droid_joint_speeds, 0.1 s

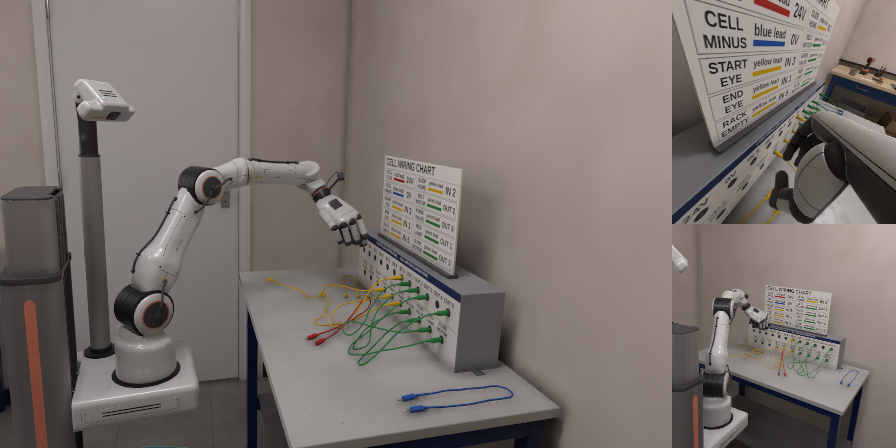R joints -27 24 71 -72 95 92, 730 157 180, 39 6 -92, 18 -98 1, 9, tips 25 45 154, 25 89 157, 9 62 105, -14 57 94, -30 55 84. Torso joints 284. Base. Camera 66 -1282 573, 37 91 -20, 93 -37 4

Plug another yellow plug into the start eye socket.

[-0.27, 0.33, -0.28, -0.04, 0.03, 0.10, 0.93, 0.000, 0.000, 0.000, 0.000, 0.000, 0.000, 0.000, 0.000, 0.000, 0.000, 0.000, 0.000, 0.000, 0.000, 0.000, 0.000, 0.000, 0.000, 0.00]
